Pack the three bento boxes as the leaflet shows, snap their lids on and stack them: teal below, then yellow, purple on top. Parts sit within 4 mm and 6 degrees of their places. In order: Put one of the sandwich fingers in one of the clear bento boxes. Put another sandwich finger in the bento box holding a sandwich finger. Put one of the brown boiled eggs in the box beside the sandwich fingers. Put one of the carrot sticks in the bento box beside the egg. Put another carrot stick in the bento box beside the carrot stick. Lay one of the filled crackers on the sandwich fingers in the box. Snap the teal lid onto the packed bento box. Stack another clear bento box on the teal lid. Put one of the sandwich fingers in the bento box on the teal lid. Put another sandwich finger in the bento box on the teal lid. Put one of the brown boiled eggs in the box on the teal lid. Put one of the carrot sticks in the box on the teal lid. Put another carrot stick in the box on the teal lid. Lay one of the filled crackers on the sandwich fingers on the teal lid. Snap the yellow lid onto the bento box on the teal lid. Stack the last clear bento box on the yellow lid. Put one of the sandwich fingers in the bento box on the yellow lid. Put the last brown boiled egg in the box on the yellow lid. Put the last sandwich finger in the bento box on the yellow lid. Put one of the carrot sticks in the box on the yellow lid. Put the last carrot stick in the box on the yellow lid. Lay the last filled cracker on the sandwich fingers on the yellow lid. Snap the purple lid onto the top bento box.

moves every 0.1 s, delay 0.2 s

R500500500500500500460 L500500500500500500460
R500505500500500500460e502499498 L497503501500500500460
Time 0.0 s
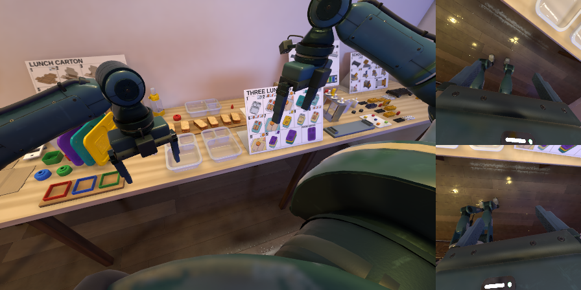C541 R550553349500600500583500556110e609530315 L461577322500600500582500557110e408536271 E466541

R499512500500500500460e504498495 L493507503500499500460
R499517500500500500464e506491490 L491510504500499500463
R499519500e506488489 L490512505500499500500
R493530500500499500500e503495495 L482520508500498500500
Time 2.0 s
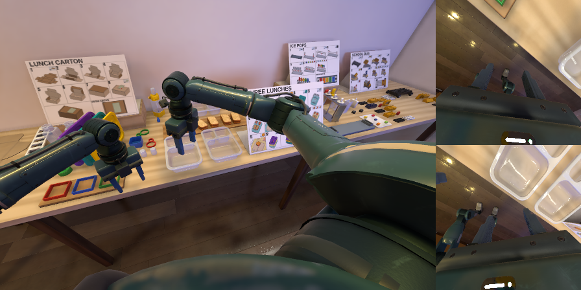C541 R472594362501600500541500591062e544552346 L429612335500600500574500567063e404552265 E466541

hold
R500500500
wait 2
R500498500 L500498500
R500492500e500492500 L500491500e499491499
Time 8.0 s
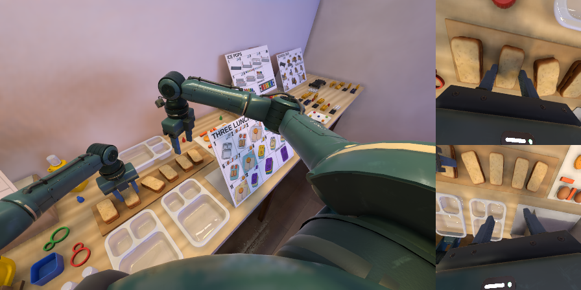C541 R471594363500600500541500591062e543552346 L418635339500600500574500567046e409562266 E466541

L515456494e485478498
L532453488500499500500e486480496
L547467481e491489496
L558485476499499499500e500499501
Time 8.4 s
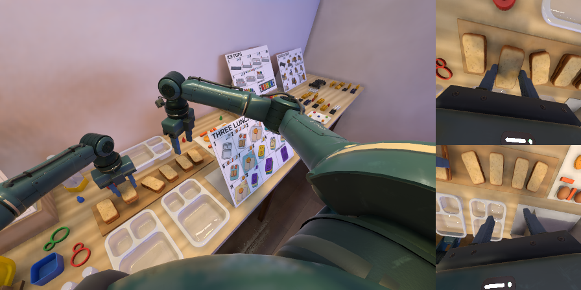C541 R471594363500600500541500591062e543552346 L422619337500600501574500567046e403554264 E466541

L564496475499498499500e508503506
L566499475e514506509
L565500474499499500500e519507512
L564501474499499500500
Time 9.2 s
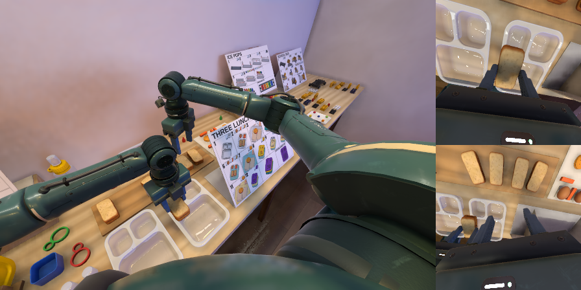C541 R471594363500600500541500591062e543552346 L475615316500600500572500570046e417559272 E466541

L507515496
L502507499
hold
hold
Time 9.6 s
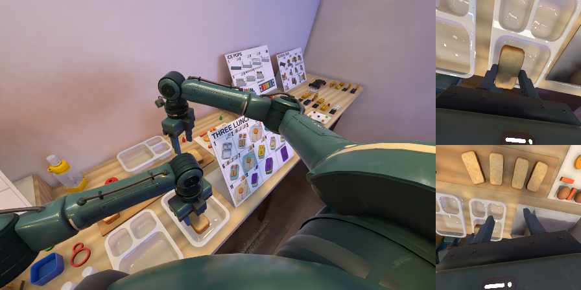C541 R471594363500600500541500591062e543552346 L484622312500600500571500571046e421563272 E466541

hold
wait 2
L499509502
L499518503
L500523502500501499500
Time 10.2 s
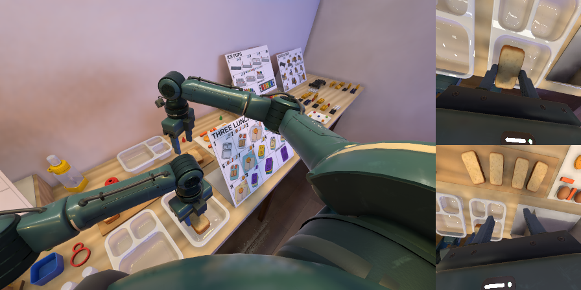C541 R471594363500600500541500591062e543552346 L483623313500600500571500571046e421564272 E466541

L500523500e502507498
L500518500501500500500
L500510501
L499506500
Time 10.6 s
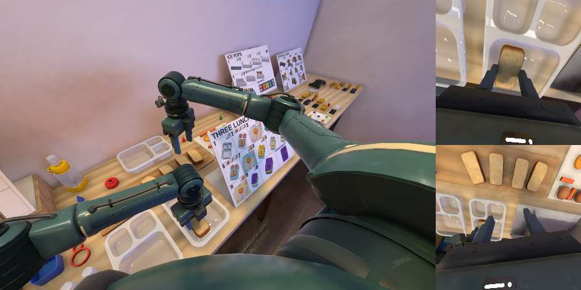C541 R471594363500600500541500591062e543552346 L483632313501600500571499570046e422567271 E466541

L499503500
L500501500
hold
hold
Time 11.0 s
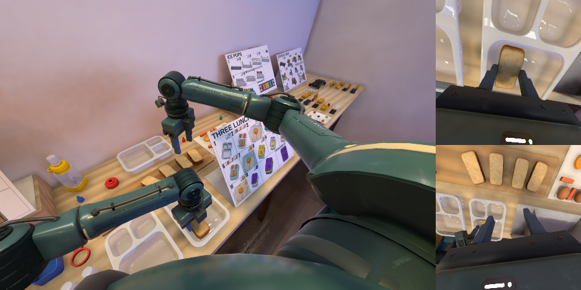C541 R471594363500600500541500591062e543552346 L483634313501600500571499570046e422568271 E466541

hold
L500500500500500500514
L500500500500500500505
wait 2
R495504499 L500497500
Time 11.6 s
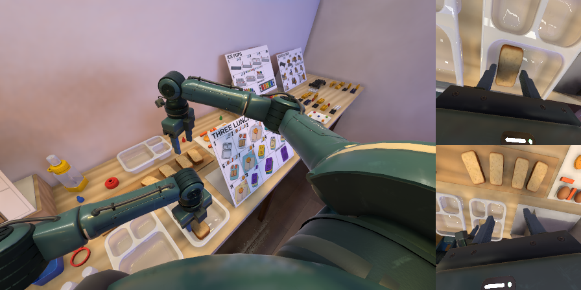C541 R471594363500600500541500591062e543552346 L483634313501600500571499570051e422568271 E466541

R485510496 L500492500
R474518493 L498481500
R464526491 L494467499500502500500
R458530490 L480464496500506500500
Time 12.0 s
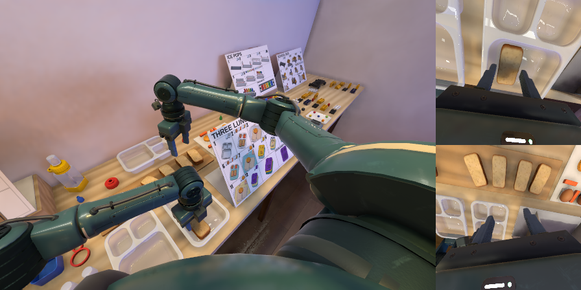C541 R465598361500600499541500591062e537553345 L483630313501600501571499570051e421566271 E466541

R455530489 L457471490499512500500
R455530488 L442481486499516500513e451482475
R456533488 L439489485500517500500e452484469
R465532490501500501500 L437493484500518500500e455486463
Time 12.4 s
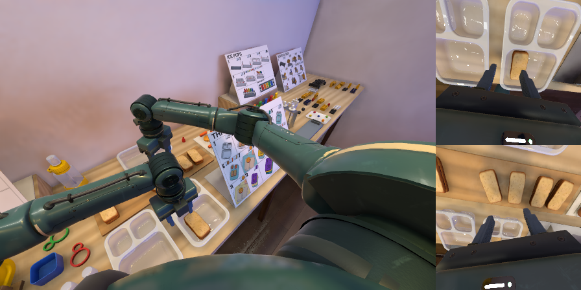C541 R446611356501600499541500591062e519558339 L467617309501600500582499558052e406559265 E466541

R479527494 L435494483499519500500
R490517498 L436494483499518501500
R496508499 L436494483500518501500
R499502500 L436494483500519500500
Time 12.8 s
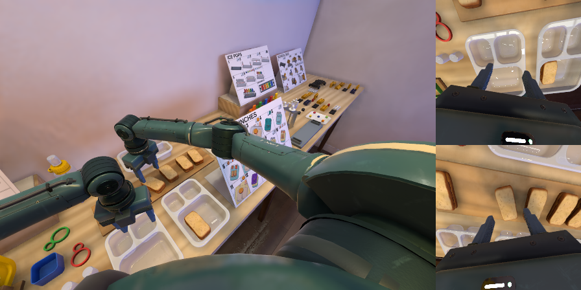C541 R435623353501600500541500591062e507562332 L439614302501600500594499533064e388553247 E466541

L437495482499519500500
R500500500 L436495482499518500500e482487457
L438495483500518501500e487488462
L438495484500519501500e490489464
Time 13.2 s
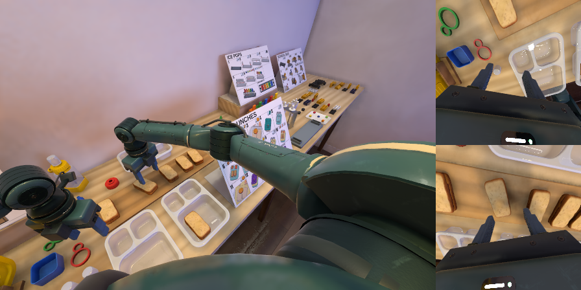C541 R435624353500600500541500591062e507562332 L410612294501600500600499505064e377548227 E466541

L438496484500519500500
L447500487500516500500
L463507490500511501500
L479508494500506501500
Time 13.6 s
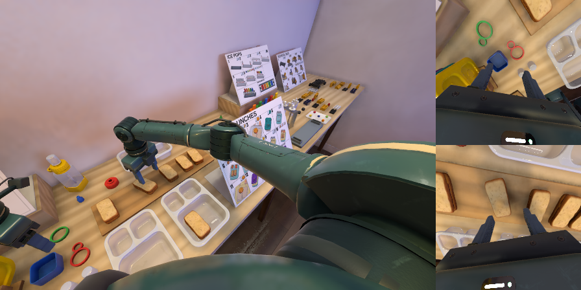C541 R435623353500600500541500591062e507562332 L384610288501600500598499479064e374544214 E466541

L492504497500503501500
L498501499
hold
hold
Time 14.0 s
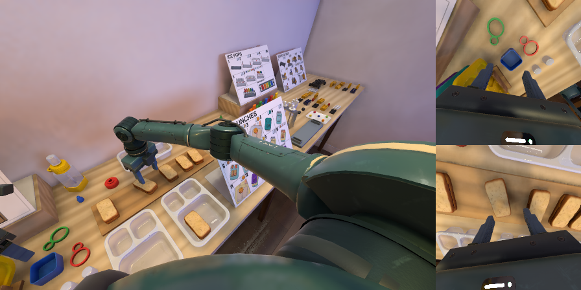C541 R435623353500600500541500591062e507562332 L379612286500600500596500473064e374545212 E466541

R489510497
R479520494
R483523494
R491521498
R497515500501501500500
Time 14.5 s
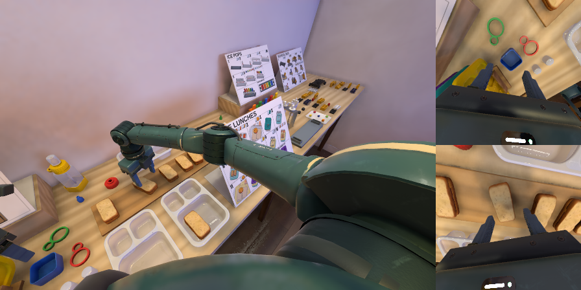C541 R429629351500600500541500591062e499563326 L379612286500600500596500473064e374545212 E466541

R499508500501501500480
R499503500500500500500
hold
hold
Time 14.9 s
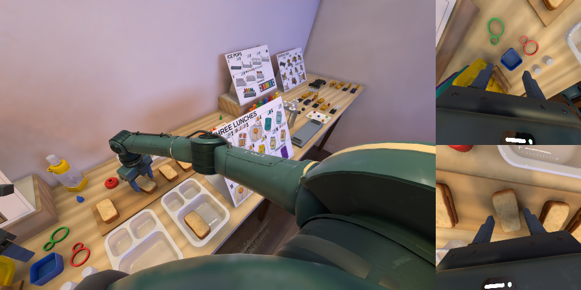C541 R428634351500600501541499591054e496564323 L379612286500600500596500473064e374545212 E466541

hold
hold
R500497500500500500495
R501484499
R502469498e512488515
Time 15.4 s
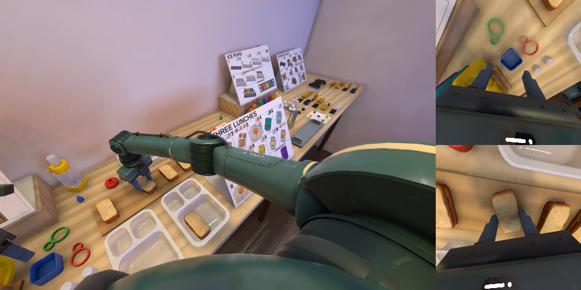C541 R428634351500600500541500591046e496564323 L379612286500600500596500473064e374545212 E466541

R512463495500502500500
R522462491500504500500
R532469486499505500500
R543482482499507499500
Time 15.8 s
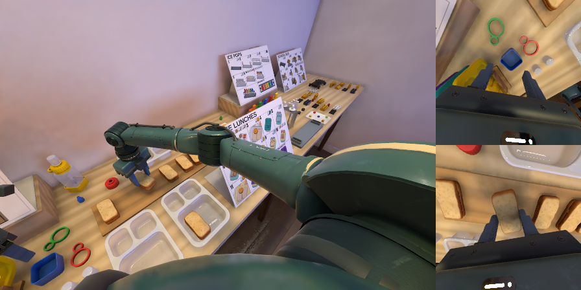C541 R431622350500600501543499590046e507561332 L379613286500600500596500473064e374545212 E466541

R552494478499509499500
R559498474499510499500e558510515
R561499471499510499500e558507510
R562501469499510499500e557508504
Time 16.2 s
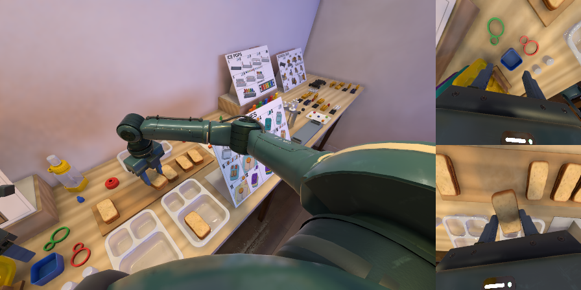C541 R451614341500600501553499585046e530564341 L379613286500600500596500473064e374545212 E466541

R561502469499510500500e556506500
R562506470499510499500
R557511473499509499500
R539518482499507499500
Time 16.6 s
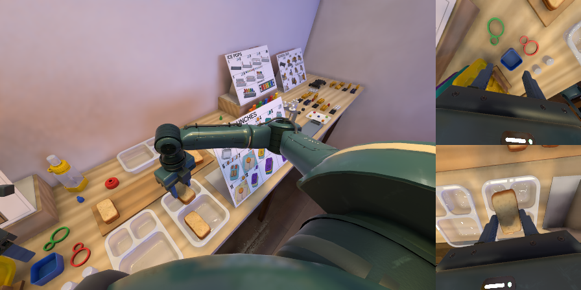C541 R478614328499600501565500576046e555566341 L379612286500600500596500473064e374545212 E466541

R518522492
R507516497
R503507499500501500500
L500500500
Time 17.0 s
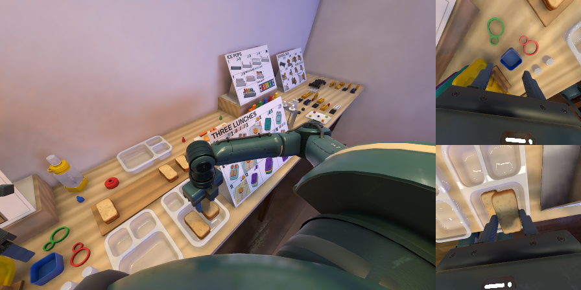C541 R492622321501600500571499571046e565568338 L379612286500600500596500473064e374545212 E466541

hold
hold
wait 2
R500508502
R501516503
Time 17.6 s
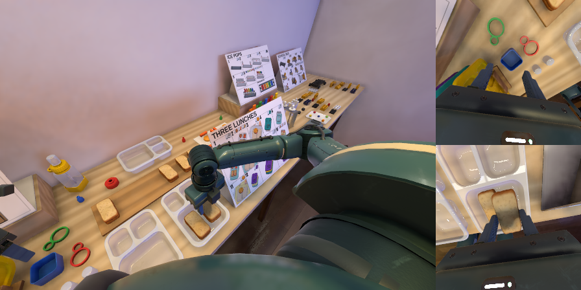C541 R493622321501600500571499570046e566569338 L379612286500600500596500473064e374545212 E466541

R501521502
R501521500
R500517500
R500510500
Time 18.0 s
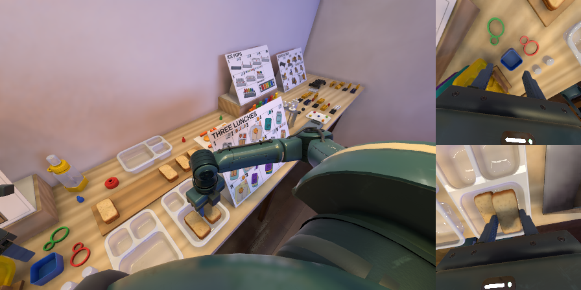C541 R493630322501600500571499570046e566571336 L379612286500600500596500473064e374545212 E466541

R500505500
R500503500
hold
hold
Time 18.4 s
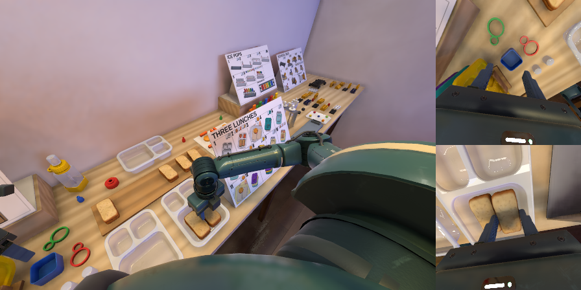C541 R493634322501600500571500570046e566572336 L379612286500600500596500473064e374545212 E466541

hold
R500500500500500500514
R500500500500500500505
hold
hold
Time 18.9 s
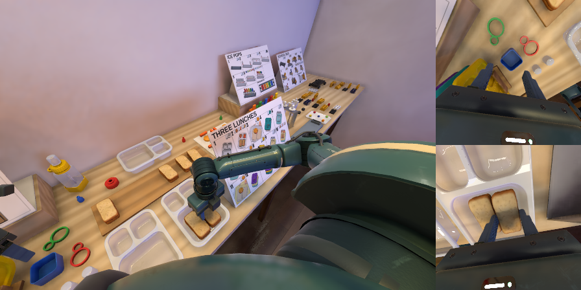C541 R493634322501600500571499570053e566573336 L379612286500600500596500473064e374545212 E466541

R500497500
R500493500
R501484499
R501473499
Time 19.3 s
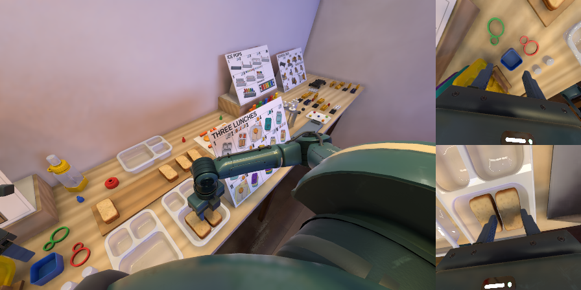C541 R493633322501600500571500570051e566572336 L379612286500600500596500473064e374545212 E466541

R505465492
R513461479e506485505
R516468475
R513484480
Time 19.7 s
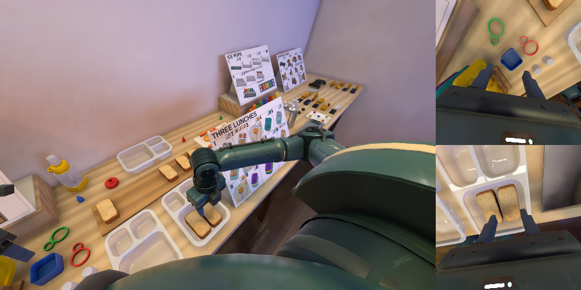C541 R495621319500600500571500570051e568567338 L379612286500600500596500473064e374545212 E466541

R508497487
R504501494
R501501498
hold
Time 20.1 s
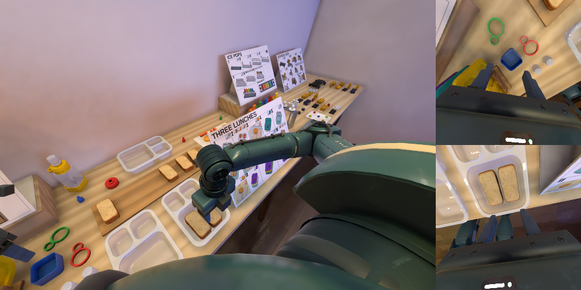C541 R500614311500600500571499570051e570566338 L379612286500600500596500473064e374545212 E466541

hold
hold
B500498499
B501496497
B503493495
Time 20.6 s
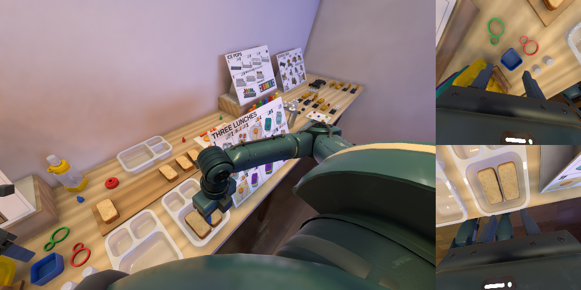C541 R500615311501600500571499570051e570566338 L379613286500600500596500473064e374545212 E466541

B505490493
B506486491
B506483489
B507481487
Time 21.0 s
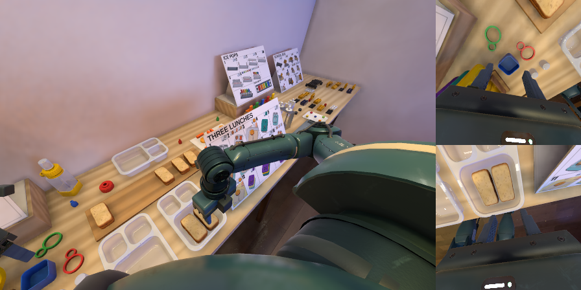C541 R500615311501600500571499570051e570566338 L379613286500600500596500473064e374545212 E466541

B508479485
B510476483
R500500500 B511473482
B511471480
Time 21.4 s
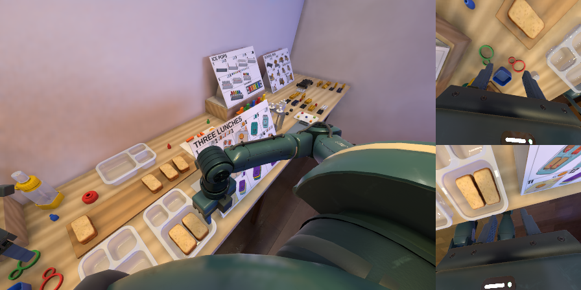C541 R500614311501600500571499570051e570566338 L379613286500600500596500473064e374545212 E466541

B511470479
B512467478
B513466477
B514465476
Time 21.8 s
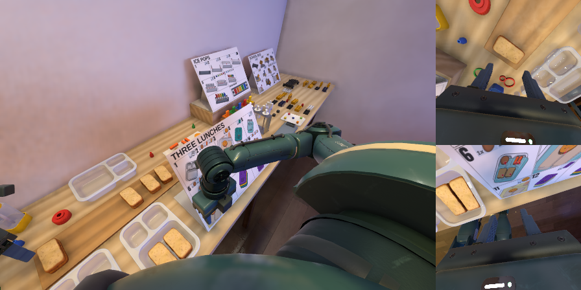C541 R500614311501600500571499570051e570566338 L379613286500600500596500473064e374545212 E466541

B515463474
B514462474
B514461474
B515461474
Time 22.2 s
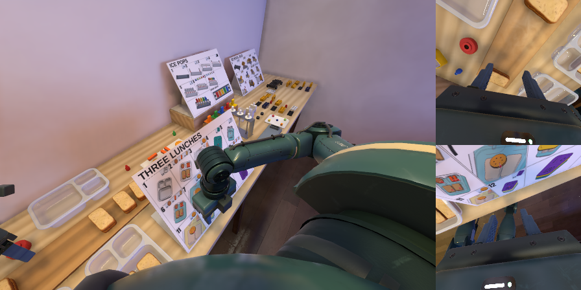C541 R500614311501600500571499570051e570566338 L379613286500600500596500473064e374545212 E466541

B515461473
B515461473
B515461473
B515461474
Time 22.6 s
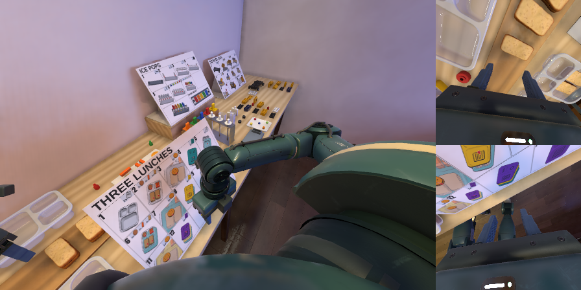C541 R500614311501600500571500570051e570566338 L379613286500600500596500473064e374545212 E466541

B514462474
B514463475
B513465476
B513467477
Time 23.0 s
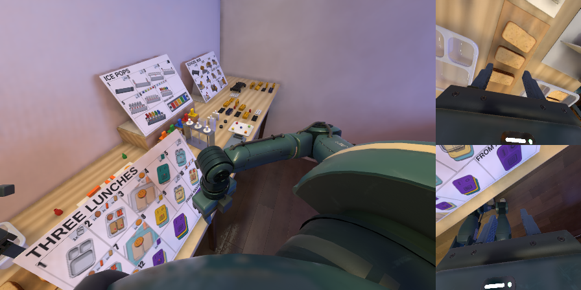C541 R500615311501600500571500570051e569566338 L379612286500600500596500473064e374545212 E466541

B513468478
B512469479
B511471480
B510474482
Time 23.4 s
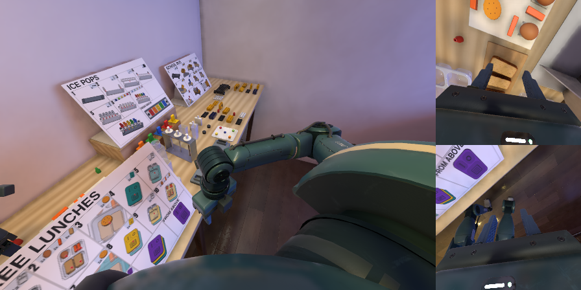C541 R500614311501600500571500570051e570566338 L379613286500600500596500473064e374545212 E466541

B509476484
B508479486
B507482487
B507484489
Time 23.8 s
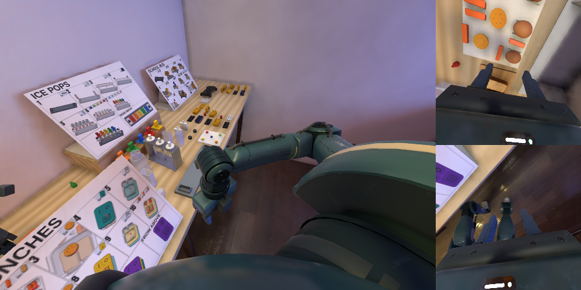C541 R500615311501600500571500570051e569566338 L379612286500600500596500473064e374545212 E466541

B506487491
B504490493
B502493495
B501496497
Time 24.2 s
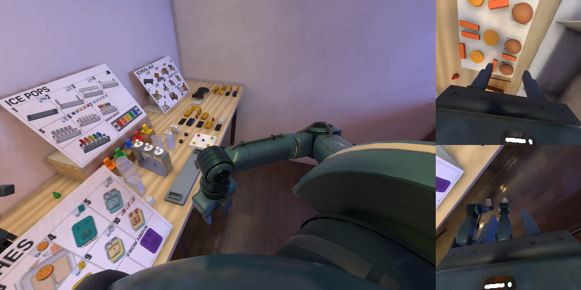C541 R500615311501600500571500570051e569566337 L379612286500600500596500473064e374545211 E466541

hold
hold
hold
hold
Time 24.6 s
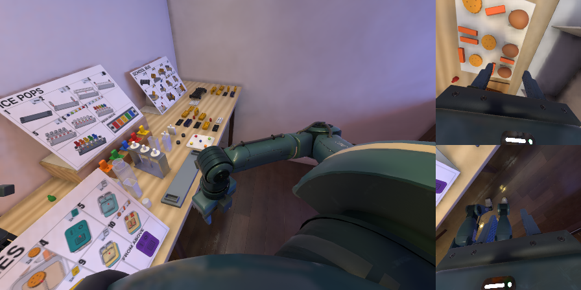C541 R500614311501600500571500570051e570566338 L379612286500600500596500473064e374545212 E466541

hold
E505500
E526502
E558505
E590508
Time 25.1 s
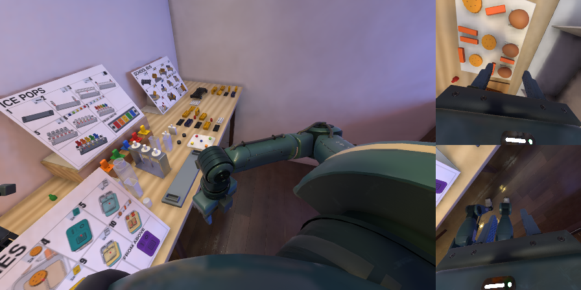C541 R502614311501600500574499568051e573566336 L380612290500600500595500470064e374545216 E468542

E612509
E615509
E598508
E566505
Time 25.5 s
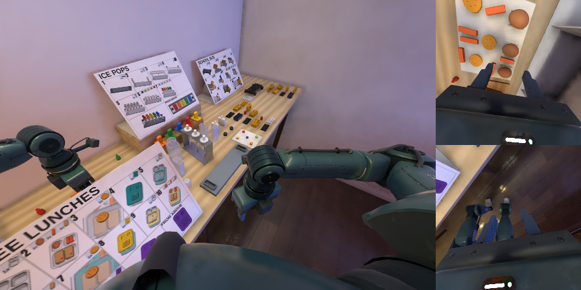C543 R534614304501600500595499531051e609566297 L415612336500600500574500433064e378544271 E492544

hold
hold
hold
hold
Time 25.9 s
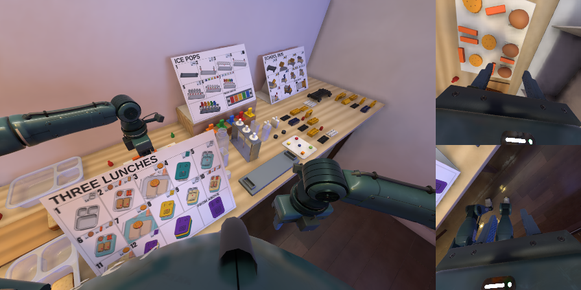C544 R549614296501600500600499509051e620566272 L440612353500600500557500418064e389544298 E505545

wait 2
L493505495
L484511490
L477518485
L474522483
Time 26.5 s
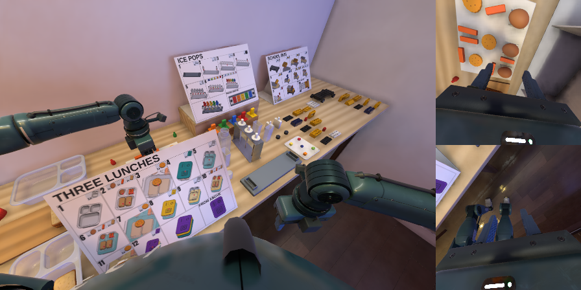C544 R549614295500600500600500508051e620565271 L438613351500600500557500418064e387545296 E506545

L480521486
L489516492
L496508496
L499503498
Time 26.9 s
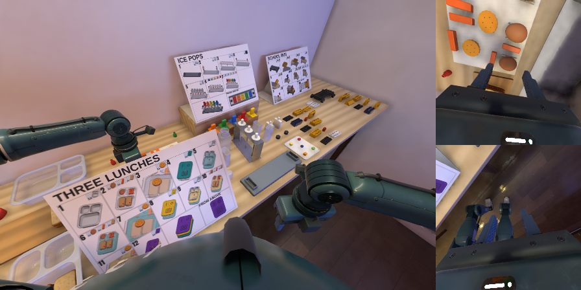C544 R550614295501600500600499508051e620566271 L429622345500600500557500418064e382547290 E506545

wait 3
L500500500
hold
hold
L499512500499501500500
L499523500
